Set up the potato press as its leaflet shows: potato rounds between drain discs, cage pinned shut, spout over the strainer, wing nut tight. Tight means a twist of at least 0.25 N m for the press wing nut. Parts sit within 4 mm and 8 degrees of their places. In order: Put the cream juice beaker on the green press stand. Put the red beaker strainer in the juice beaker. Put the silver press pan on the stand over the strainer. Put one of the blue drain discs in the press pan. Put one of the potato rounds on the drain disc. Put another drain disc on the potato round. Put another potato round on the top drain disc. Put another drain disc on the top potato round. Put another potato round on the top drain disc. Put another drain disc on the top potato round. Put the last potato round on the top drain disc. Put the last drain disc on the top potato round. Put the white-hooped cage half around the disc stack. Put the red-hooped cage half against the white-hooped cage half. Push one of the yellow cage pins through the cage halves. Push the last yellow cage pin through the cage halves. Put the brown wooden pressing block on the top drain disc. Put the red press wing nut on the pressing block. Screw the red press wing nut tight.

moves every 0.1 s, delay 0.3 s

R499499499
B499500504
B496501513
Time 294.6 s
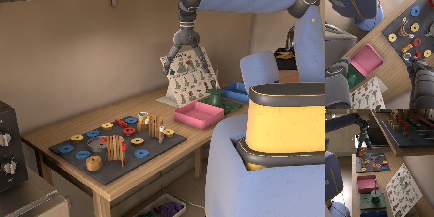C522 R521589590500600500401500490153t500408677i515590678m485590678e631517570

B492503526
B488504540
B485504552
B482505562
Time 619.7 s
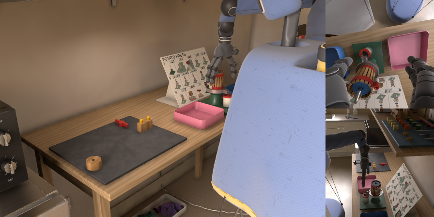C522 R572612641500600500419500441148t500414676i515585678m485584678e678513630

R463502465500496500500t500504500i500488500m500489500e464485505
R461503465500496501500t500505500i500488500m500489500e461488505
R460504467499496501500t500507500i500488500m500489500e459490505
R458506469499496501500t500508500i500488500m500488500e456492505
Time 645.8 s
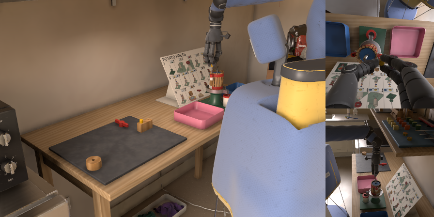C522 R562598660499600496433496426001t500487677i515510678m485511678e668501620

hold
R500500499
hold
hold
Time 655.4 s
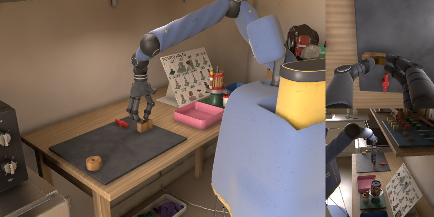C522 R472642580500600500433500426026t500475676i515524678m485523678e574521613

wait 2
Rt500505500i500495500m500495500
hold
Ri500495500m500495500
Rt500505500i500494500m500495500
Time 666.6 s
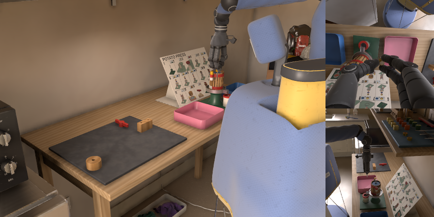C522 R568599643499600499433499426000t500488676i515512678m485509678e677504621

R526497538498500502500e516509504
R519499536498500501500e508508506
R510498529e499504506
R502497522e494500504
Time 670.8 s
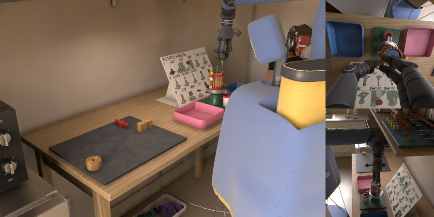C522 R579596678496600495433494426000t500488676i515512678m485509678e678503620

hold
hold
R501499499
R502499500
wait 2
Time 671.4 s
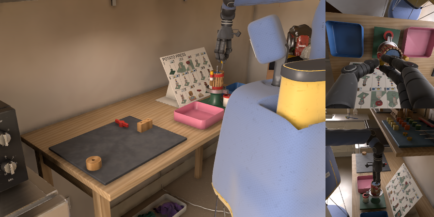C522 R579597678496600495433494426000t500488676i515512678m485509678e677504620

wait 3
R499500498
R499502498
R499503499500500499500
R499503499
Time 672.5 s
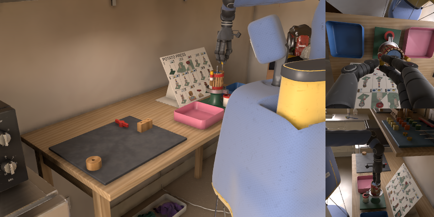C522 R579599679497600495433494426000t500488676i515512678m485509678e677504621

R499501499
hold
hold
hold
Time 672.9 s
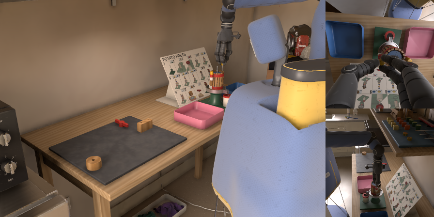C522 R579600679497600495433494426000t500488676i515512678m485509678e678505622

hold
R500500499500500499500
R500501500
R500502500
R500503499
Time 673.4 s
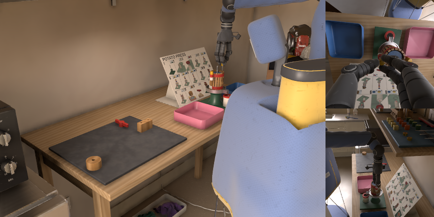C522 R579601679497600495433494426000t500488676i515512678m485509678e678505622

R500503499t500504499m500498499
R500503499e502508510
R499504499e503511513
R499505499499500500500e503511513
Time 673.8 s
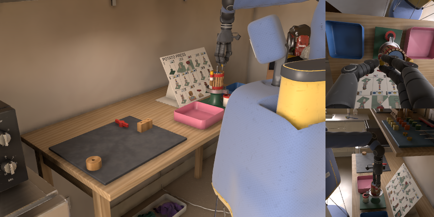C522 R579602679498600495433495426000t500488676i515512678m485509678e677505623

R499502498i500498499e502507509
hold
hold
hold
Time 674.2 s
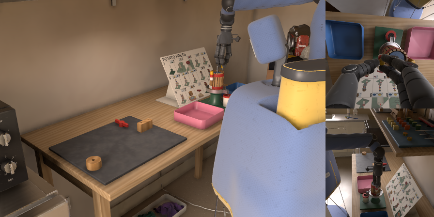C522 R580604679498600494433494426000t500488677i515512678m485509678e678508626

hold
R499501499
R499503499
R500504498
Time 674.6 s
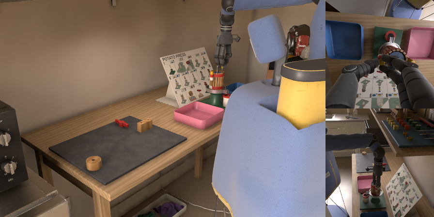C522 R579604679498600494433494426000t500488677i515513678m485509678e679509627

R500503498
hold
hold
hold
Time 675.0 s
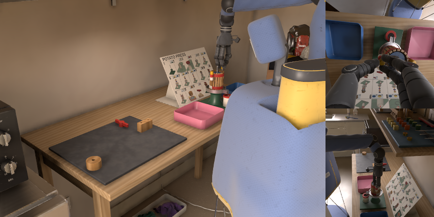C522 R579606679498600494433494426000t500488677i515513678m485509678e679510628

Rt500502499i500498499m500499499
Rt500499499i500500499m500502499
Rt500495500i500503500m500506500
Rt500494500i500503500m500507500
Ri500503501m500507501
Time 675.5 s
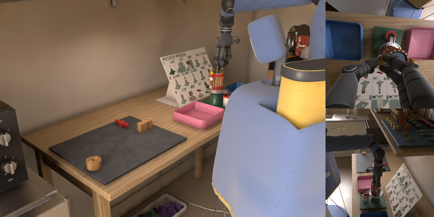C522 R579606679498600494433494426000t500488677i515513678m485509678e679510628

hold
Ri500501500m500501500
hold
hold
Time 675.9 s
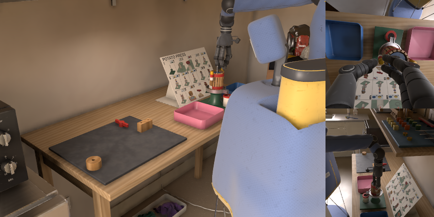C522 R579606679498600494433494426011t500483677i515516678m485515678e679510628

hold
R499494499
R499490498
R503488492501499500500
R507489486502498499500
R513493480503497499500
R515496474503496499500e520497486
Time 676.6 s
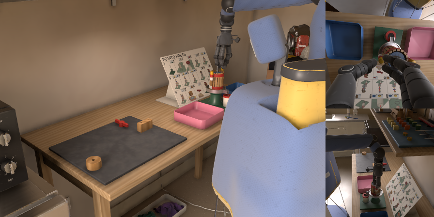C522 R579604679498600494433494426013t500482677i515517678m485517678e679509627

R512498468503494499500e520496486
R505498463503492499500e515496487
R491500458502490499500e505496492
R480503455500489499500e496497496
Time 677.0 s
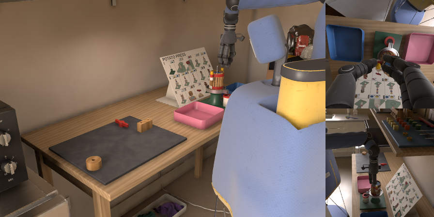C522 R584602672499600498436497423013t500482677i515517678m485517678e685508622

R473506454499488499500e489497501
R470509455499487500500e487498504
R468513457499488500500e483506517
R466517461499489501500e479512527
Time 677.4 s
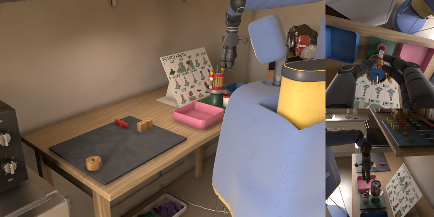C522 R582602655500600501447501415013t500482677i515517678m485517678e688505618

R463519465499490501500e474511525
R462519465499490501500e468505518
R464517468499490500500e468503513
R468515473499491501500e471502510
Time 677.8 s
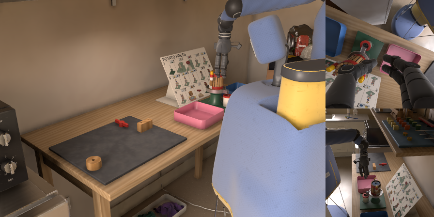C522 R570608638501600501462502407013t500482677i515517678m485517678e680506622

R472513476499492501500
R477511478499494501500
R481509482499495501500
R485508486499495501500
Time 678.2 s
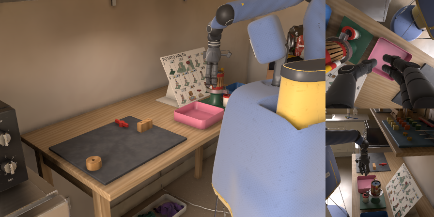C522 R555616625501600501476501403013t500482677i515517678m485517678e665506627

R488506489
R491504491500498500500
R494502494
hold
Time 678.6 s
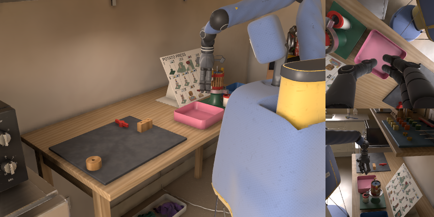C522 R547620618501600501484501401013t500482677i515517678m485517678e656506629

hold
hold
hold
hold
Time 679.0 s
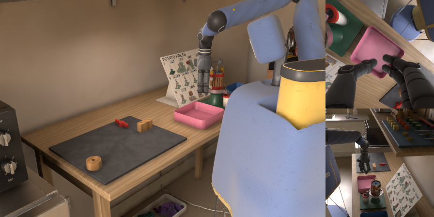C522 R545621616501600501485501401013t500482677i515517678m485517678e653506629

B498507504
B493519511
B488533519
B484545526
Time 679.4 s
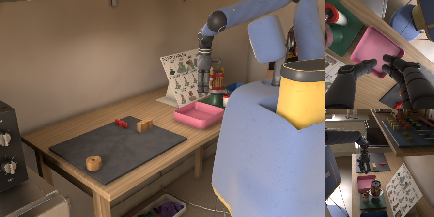C522 R545621616500600500485500401013t500482677i515517678m485517678e653507629

B481553531
B479557534
B478558535
B479556534
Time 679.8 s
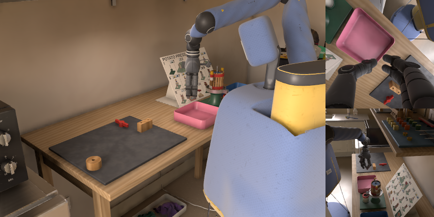C522 R526621601501600500491500400013t500482677i515517678m485517678e636506622

B482549530
B486540523
B491527516
B496513508
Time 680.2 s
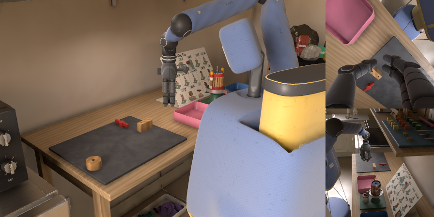C522 R500621576501600501501501400013t500482677i515517678m485517678e608506608

hold
R502499501
hold
hold
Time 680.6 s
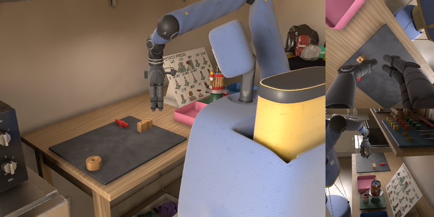C522 R489621565501600501505501400013t500482677i515517678m485517678e593507600

hold
hold
hold
R494501493500499500500t500496500i500504500m500504500
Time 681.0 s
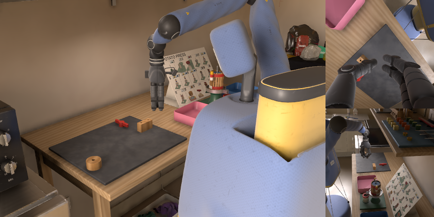C522 R490621565500600501505501400013t500482677i515517678m485517678e593507600

R487503486500497500500t500488500i500512500m500512500
R479506478500496500500t500480500i500520500m500520500
R475507472500495500500t500475500i500525500m500525500e468500493
R470510467500494500500t500477500i500523500m500523500e461500489
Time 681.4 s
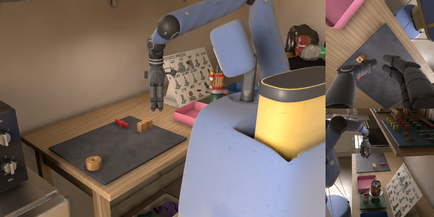C522 R488622564500600500506500400016t500480677i515518678m485518678e592507600

R468511464500493500500e458501488
R467511464500493501500t500493500e458503488
R467510465500493501500e459504487
R466511464499493501500e458505485
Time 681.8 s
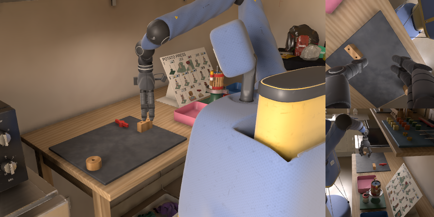C522 R477626553501600501514501401069t500453677i515544678m485544678e578506596

R465510463499493501500
R466510462500493501500
R468510463500493501500
R470510464499493501500e463507479
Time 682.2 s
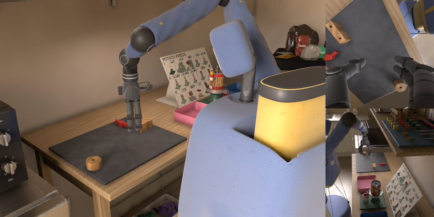C522 R464631538501600500524500403077t500449677i515549678m485549678e560507588

R470509466499493501500
R470509466500493501500
R469509465500493501500
R470510467500493501500e468509475
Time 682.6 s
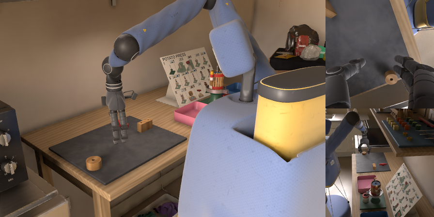C522 R450635523501600500533500406077t500449677i515549678m485549678e543509579

R474510470499494501500e472509477
R480509475500495501500
R486507482500497501500
R493503490
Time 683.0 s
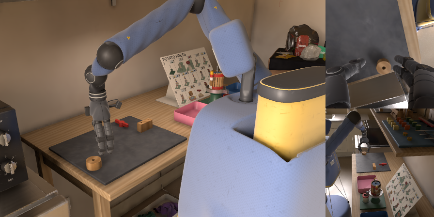C522 R438639509501600500543500410077t500449677i515549678m485549678e528512568

R498500496
hold
hold
hold
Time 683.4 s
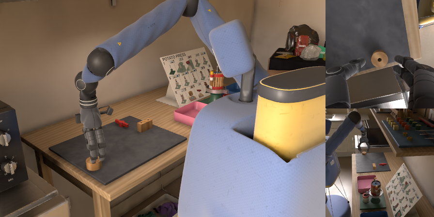C522 R433642503500600501546500411077t500449677i515549678m485549678e521515561

R500502499
R499506498
R498511498
R498514499
